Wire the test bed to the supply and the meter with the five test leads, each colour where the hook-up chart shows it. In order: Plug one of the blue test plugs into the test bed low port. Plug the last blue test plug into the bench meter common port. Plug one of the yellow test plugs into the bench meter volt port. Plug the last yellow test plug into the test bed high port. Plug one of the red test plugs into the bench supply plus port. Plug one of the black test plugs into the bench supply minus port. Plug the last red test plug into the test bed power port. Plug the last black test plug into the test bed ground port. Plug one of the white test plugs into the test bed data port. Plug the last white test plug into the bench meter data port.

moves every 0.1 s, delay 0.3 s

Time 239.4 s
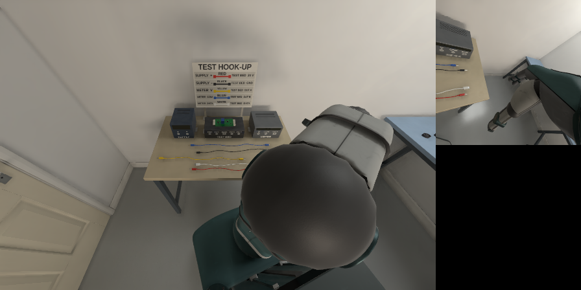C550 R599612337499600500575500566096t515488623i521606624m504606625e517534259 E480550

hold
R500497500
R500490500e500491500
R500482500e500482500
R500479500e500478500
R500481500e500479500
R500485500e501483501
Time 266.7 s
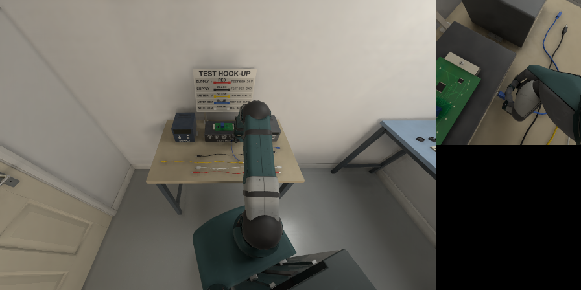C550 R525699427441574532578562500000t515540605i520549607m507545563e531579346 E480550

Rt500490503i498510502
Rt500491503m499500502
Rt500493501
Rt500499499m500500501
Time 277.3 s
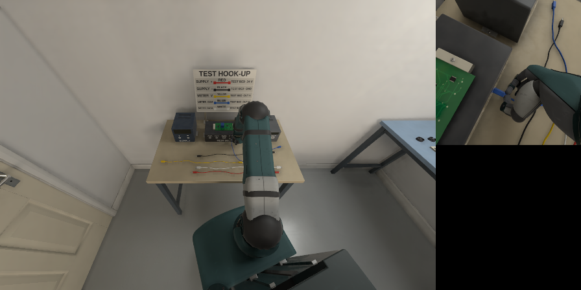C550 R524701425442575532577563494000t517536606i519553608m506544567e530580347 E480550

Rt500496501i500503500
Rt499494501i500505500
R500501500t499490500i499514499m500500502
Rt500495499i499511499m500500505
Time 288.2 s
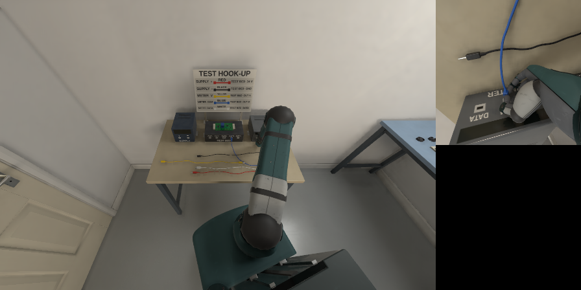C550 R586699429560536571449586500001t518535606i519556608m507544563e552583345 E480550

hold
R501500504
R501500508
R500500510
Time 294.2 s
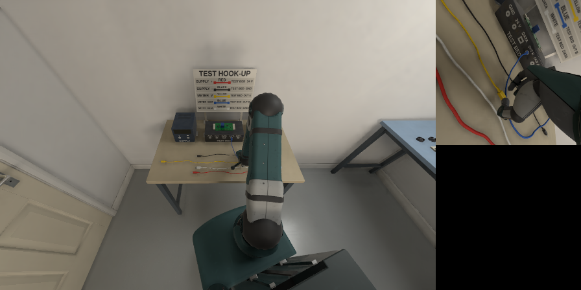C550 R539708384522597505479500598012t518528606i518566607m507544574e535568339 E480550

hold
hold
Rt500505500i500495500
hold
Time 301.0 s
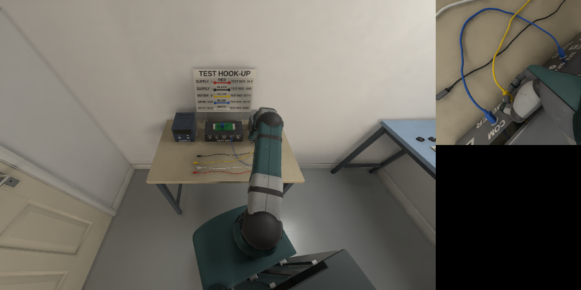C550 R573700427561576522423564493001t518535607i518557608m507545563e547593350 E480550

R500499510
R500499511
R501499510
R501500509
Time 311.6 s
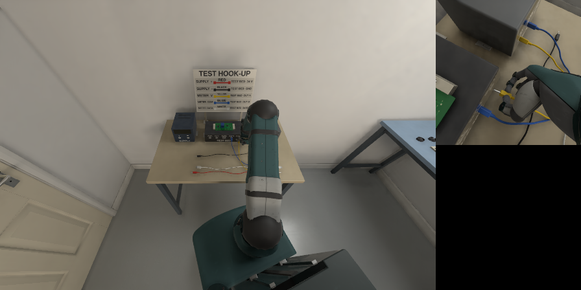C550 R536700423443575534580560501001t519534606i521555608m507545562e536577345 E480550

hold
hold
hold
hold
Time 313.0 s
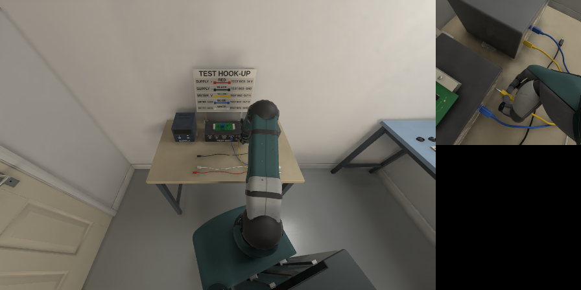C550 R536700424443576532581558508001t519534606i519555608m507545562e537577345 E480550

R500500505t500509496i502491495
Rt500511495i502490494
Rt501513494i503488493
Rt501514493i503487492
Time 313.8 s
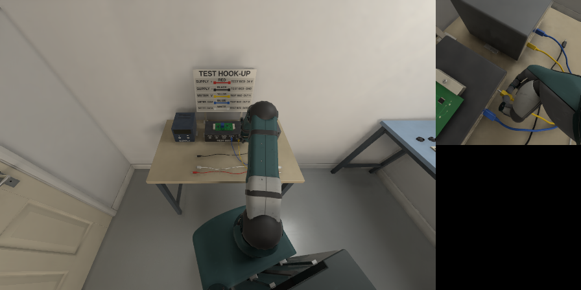C550 R536700427443576532581558508001t519534607i519556608m507545562e537579346 E480550

hold
R499499504
R499499508
R499499510
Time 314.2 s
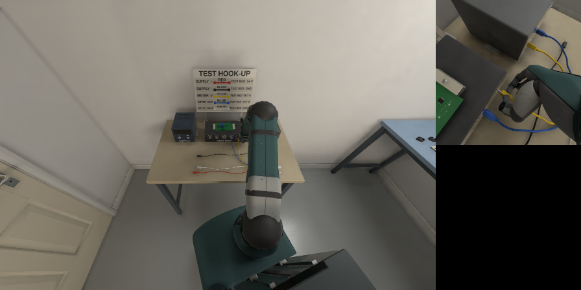C550 R536700427443576531581558508001t519534607i519556608m507545562e537579346 E480550

R499499512501500500500
R499499512
R499499509
hold
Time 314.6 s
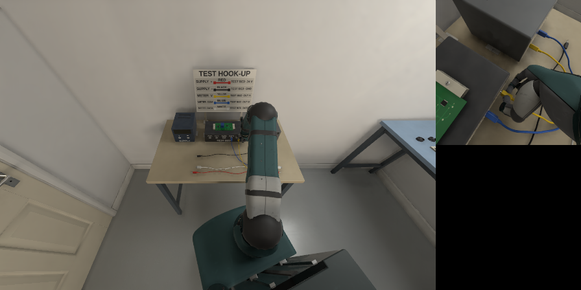C550 R536700429442576531581558508001t518535607i519556608m507545562e537580347 E480550

R499499508
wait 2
R499499502
R499499498t503512494i502488493
R499499497t501504498i501495498
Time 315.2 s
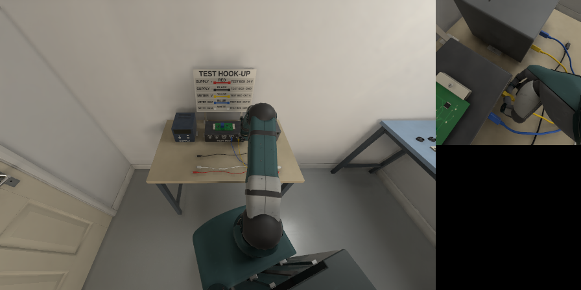C550 R536700431442576531581558508001t516534606i519556609m507545562e537582348 E480550

Rt499499500i500501500
Rt499496501i501503499
Rt499494501i500505499
Rt500492500i499510499m500499505
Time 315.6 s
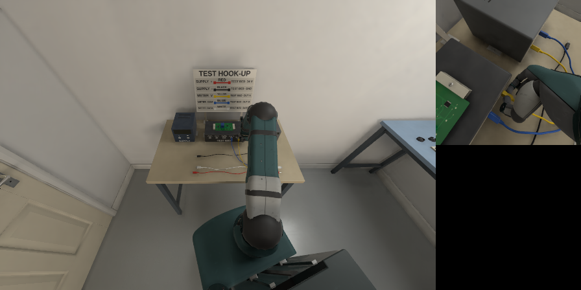C550 R536700429443575532581558508001t517534607i519556609m507545562e537580346 E480550

Rt501497499m500498507
Ri498504499m500498507
R501499499i499500500m500500506
R506492497500501500500m500500505
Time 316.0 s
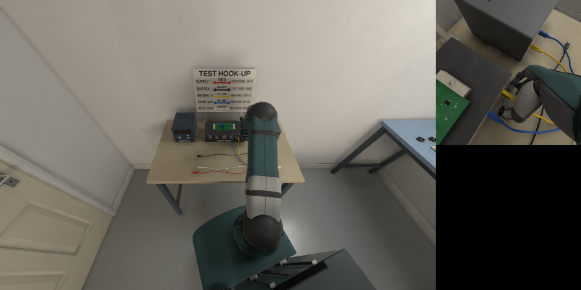C550 R536700429442575532581558509013t516527607i518566608m507544567e537580346 E480550

R512484494500502500500t501500500
R514478487500503500500
R511475479
R495477469502495498500
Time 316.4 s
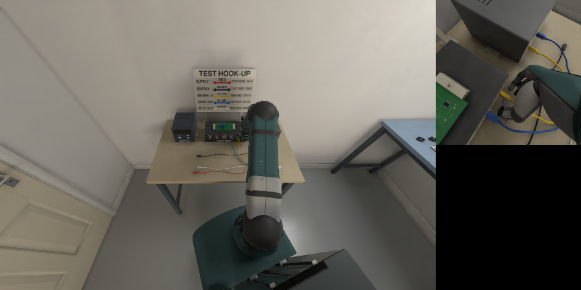C550 R538698428443575532581558508012t517528606i517566608m507543573e537579346 E480550

R478483462504488496500
R464490461506482495500
R455496462507478494500
R452498462508476493500
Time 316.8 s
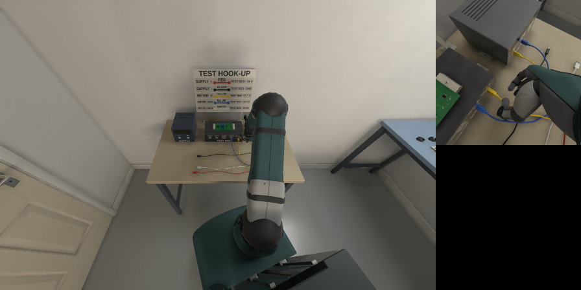C550 R537687415443576531582555515012t518528606i517566608m507543574e537564336 E480550

R453498462508476493500
R453498463508476493500
R453499464508476493500
R453499464509476494500
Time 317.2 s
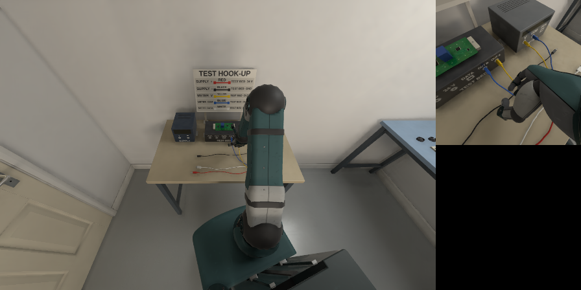C550 R518686398442579520576543549012t518528606i517566608m507543574e528555329 E480550

R453499465509476494500
R454501465509476494500
R454504466509476494500
R454510466509476495500
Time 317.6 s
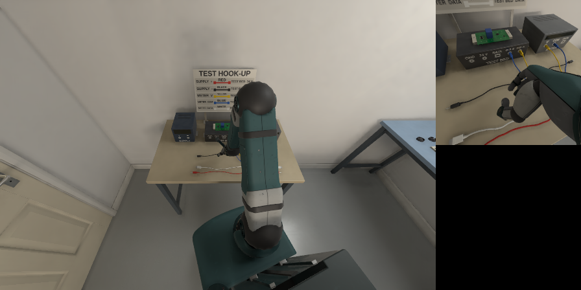C550 R502685384444582512559529575012t518528606i517566608m507543574e522553325 E480550

R455517467510476495500
R458526470509478496500
R464532475508481497500
R473528481506486498500
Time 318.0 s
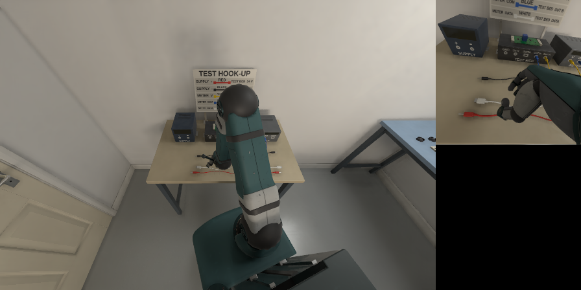C550 R484688369450586504530512595012t518528606i517566608m507543574e511553324 E480550

R482520487503491499500
R491511493501496500500
hold
hold
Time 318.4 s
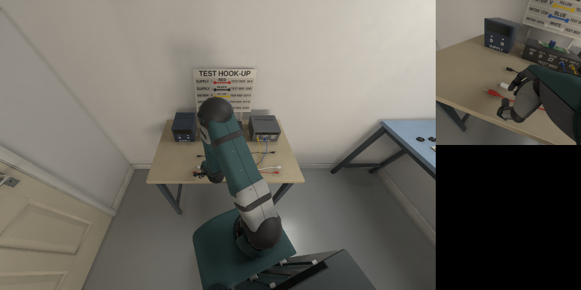C550 R470701359454589502504500600012t518528606i517566608m507543574e496567330 E480550

R499500500500500500500
hold
hold
hold
R494504507500499500500
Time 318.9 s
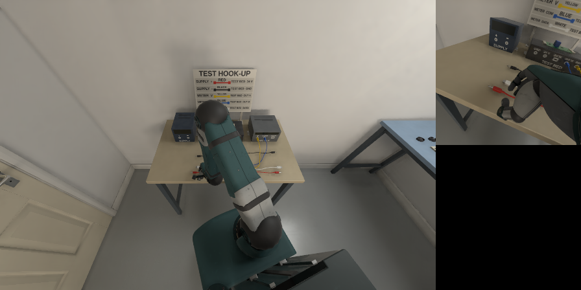C550 R469702358454589501503500600012t518528606i517566608m507543574e495569331 E480550

R488508514
R486510516500498499500
R486511514500498499500
R490512510
R495511505
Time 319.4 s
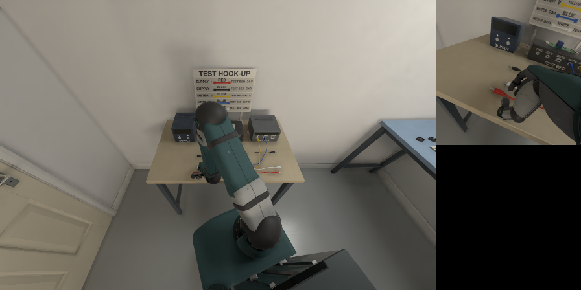C550 R467704361454589501502500600012t518527606i517566608m507543574e493570332 E480550

R498510502
R499509501
R500506500
hold
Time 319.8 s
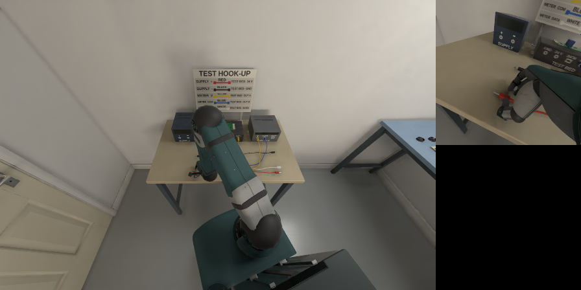C550 R462709365455589500500500600012t518527606i517566608m507543574e491575333 E480550

hold
Rt500505500i500495500
hold
Ri500495500
Rt500502500i501495500
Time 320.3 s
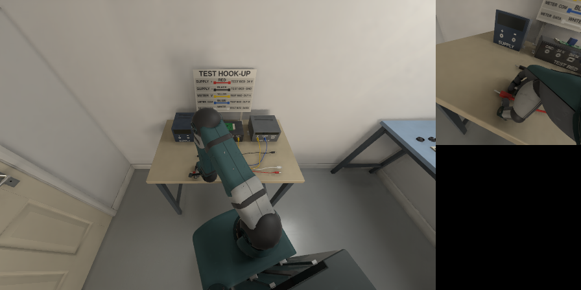C550 R462711366455589500500499600012t518528606i518566608m507543574e490578335 E480550

Ri501495500
Rt500502500i501495500
Rt500503500i500495500
R500500499500500500500t500501500i499500500
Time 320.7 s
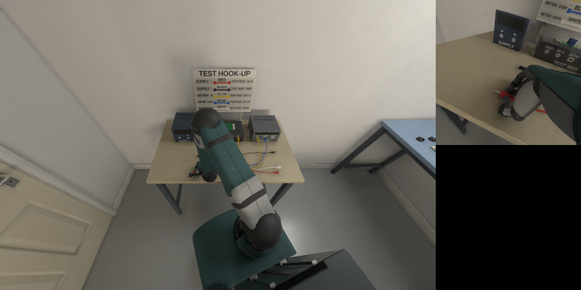C550 R462711366455589500500499600004t518533606i518560608m507543574e490578335 E480550

Rt501504497i501495497m500500499
Rt501510494i502490493m500500497
hold
Rt500505497i501494496m500500497
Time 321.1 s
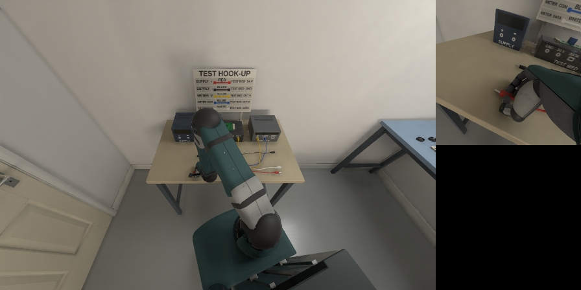C550 R462711366455589500500500600001t517534607i518557608m507543574e490578335 E480550

Ri501494497m500500497
Rm500500497
Rm500500497
R500498500
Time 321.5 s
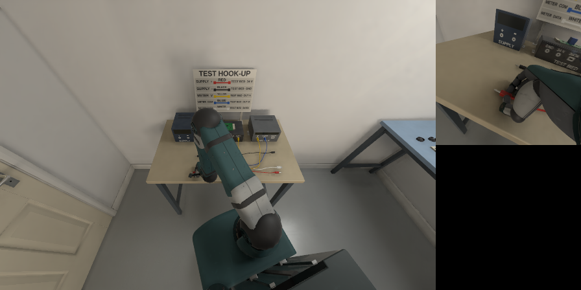C550 R462711365455589500500500600000t518534606i519556607m507543571e490578335 E480550

R500488500m500500497
R499477501499500500500
R496467505497504503500m500500497
R493463510494508506500
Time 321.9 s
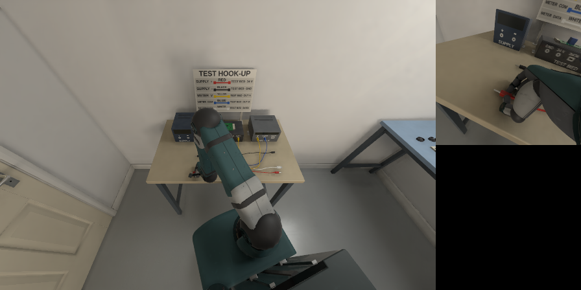C550 R462711365455589500500500600000t518535606i519557608m507543567e490577334 E480550

R489466517490513509500
R486473522488517511500t500504498m500501499
R484479524487519512500t500505498i501493496
R484484525487520512500t501507497i502492495m500501499
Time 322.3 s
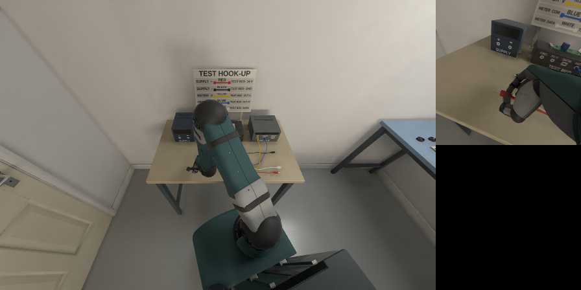C550 R460696369449586499508507599000t518535606i519557608m507543564e495563326 E480550

R484490525487520511500t501508496i502490494
R483496526487520511500t501510495i502489493
R483499526488520511500t501512494i502488492
R483501526488521511500t501513493i503486491
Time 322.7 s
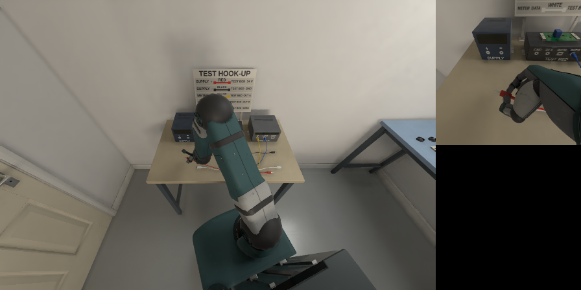C550 R452687379434575500533530590001t518535606i519556608m507545563e496560324 E480550

R483501525488521510500
R484501525488521510500t502515492i501485490
R483501525488521509500
R482503524488522509500
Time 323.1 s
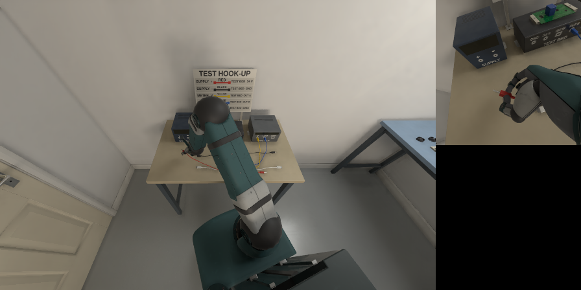C550 R443686391423564509551552568001t517535606i520556608m507545562e493564326 E480550

R482506524488522509500
R482509525489522508500
R483513526489522507500
R483516527490521507500
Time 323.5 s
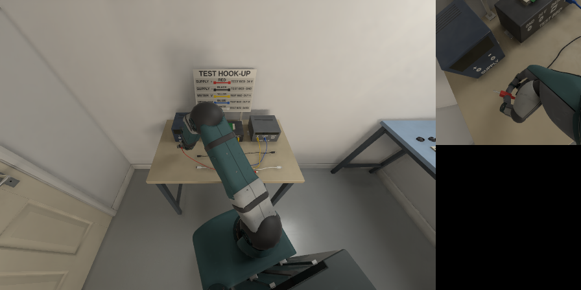C550 R436687400420556521559568542001t517535606i519556608m507545562e491569329 E480550

R487518526493516505500
R492519525496510502500
R497516522498505501500
R500512516
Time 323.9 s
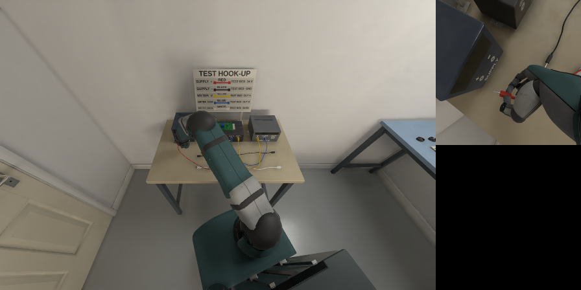C550 R427693414425552540559580507001t517535606i519556608m507545562e485585335 E480550

R501506508500500500500t503513493i503486491
R501502503t502509496i501489494m500501500
Rt502506497i502492495
hold
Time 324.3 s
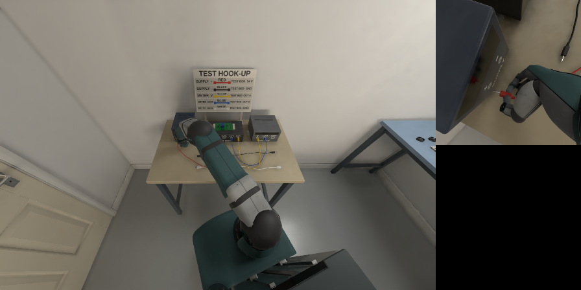C550 R426699421427553543559581500001t517535606i519556608m507545562e484594338 E480550

Rt501507497
R500499500500500500500i501492496
hold
hold
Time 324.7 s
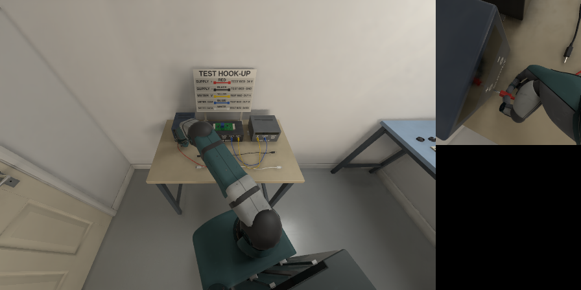C550 R426700422427553543559581500001t518534606i519556608m507546562e484595339 E480550

hold
hold
R501500501498502500500
R501501503496503499500
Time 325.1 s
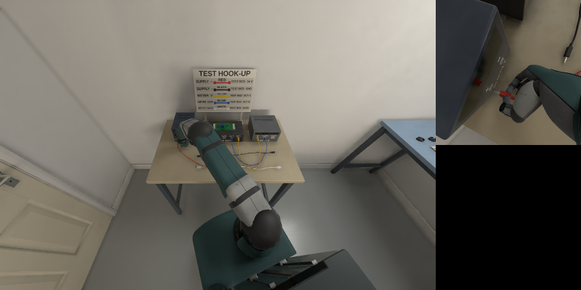C550 R426700422427553543559581500001t517534606i519556608m507546562e484595339 E480550

R500501503496503499500
R500500502496503499500
R500500503
R500500505
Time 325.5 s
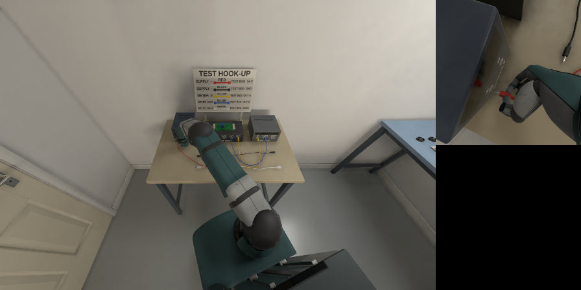C550 R426700423428555543559580497001t517534606i519556608m507546562e484596339 E480550

R501500506
R501500505i501492495
R501500504
R500500502500500500500
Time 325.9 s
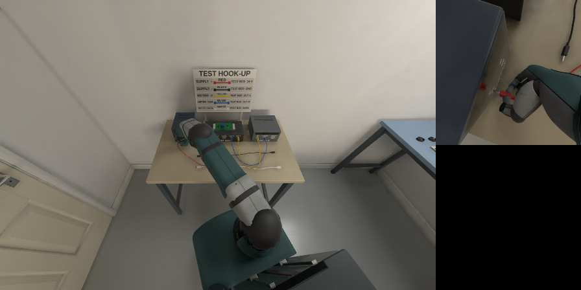C550 R426700425430557543560580492001t517534606i519556608m507546562e484599340 E480550

Rt502508496i502491494
Rt502510495i502489493
Rt502509496i502490494
R499499504t502511495i501489493
